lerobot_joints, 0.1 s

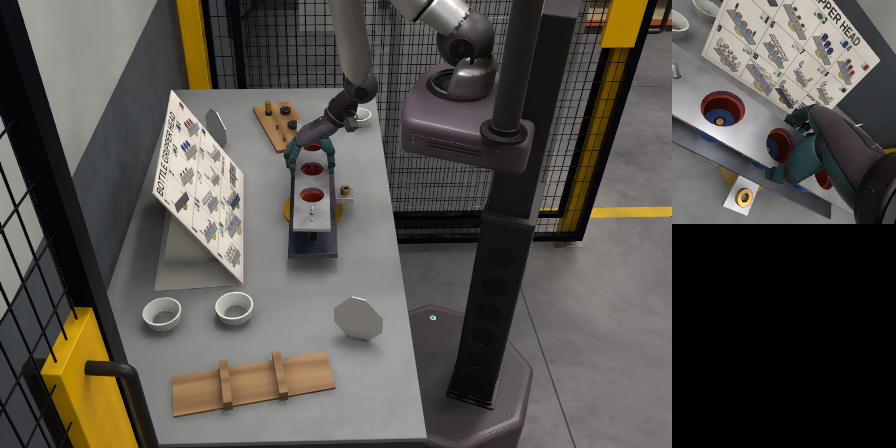R joints -4 54 0 137 -16 -48 -4, 372 75 127, -1 0 -100, 92 40 -1, 73, tips 16 4 125, 21 92 126, 4 92 126, -12 92 121, -27 89 109. Torso joints 859. Base. Camera -146 1282 1033, 27 -72 -63, -93 -36 0
{"j1.pos": -4.5, "j2.pos": 54.3, "j3.pos": -0.4, "j4.pos": 137.3, "j5.pos": -16.2, "j6.pos": -47.8, "j7.pos": -4.2, "grip.pos": 76, "thumb_x.pos": 15.9, "thumb_y.pos": 4.0, "thumb_z.pos": 124.9, "index_x.pos": 21.4, "index_y.pos": 91.8, "index_z.pos": 125.8, "middle_x.pos": 3.7, "middle_y.pos": 91.6, "middle_z.pos": 125.8, "ring_x.pos": -12.2, "ring_y.pos": 92.3, "ring_z.pos": 121.2, "little_x.pos": -27.2, "little_y.pos": 88.7, "little_z.pos": 109.4, "t1.pos": 858.6, "forward.pos": 0.0, "left.pos": 0.0, "turn_left.pos": 0.0}

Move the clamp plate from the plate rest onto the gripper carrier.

{"j1.pos": -4.0, "j2.pos": 54.5, "j3.pos": -0.3, "j4.pos": 137.2, "j5.pos": -16.5, "j6.pos": -47.9, "j7.pos": -3.7, "grip.pos": 60, "thumb_x.pos": 17.9, "thumb_y.pos": 40.2, "thumb_z.pos": 119.9, "index_x.pos": 20.8, "index_y.pos": 70.7, "index_z.pos": 125.7, "middle_x.pos": 3.8, "middle_y.pos": 83.5, "middle_z.pos": 124.9, "ring_x.pos": -11.5, "ring_y.pos": 85.2, "ring_z.pos": 121.0, "little_x.pos": -27.8, "little_y.pos": 89.5, "little_z.pos": 109.7, "t1.pos": 858.8, "forward.pos": -0.1, "left.pos": -0.1, "turn_left.pos": 0.0}
